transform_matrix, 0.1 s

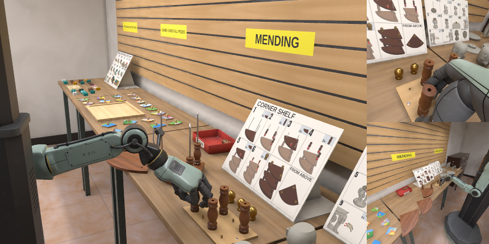R 79 -522 53, 31 -25 -92, -62 -78 0, 49, tips 19 22 149, 30 90 150, 8 90 150, -13 49 80. Base. Camera -854 -305 576, 94 -19 -29, -20 -98 0
matrix: 0.717 -0.623 0.312 0.079 -0.570 -0.782 -0.252 -0.522 0.401 0.003 -0.916 0.053; gripper: 0.049; thumb: 0.019 0.022 0.149; index: 0.030 0.090 0.150; middle: 0.008 0.090 0.150; ring: -0.013 0.049 0.080
base: 0.000 0.000 0.000

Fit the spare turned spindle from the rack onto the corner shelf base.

matrix: 0.717 -0.623 0.312 0.079 -0.570 -0.782 -0.252 -0.525 0.401 0.003 -0.916 0.054; ring: -0.013 0.048 0.080
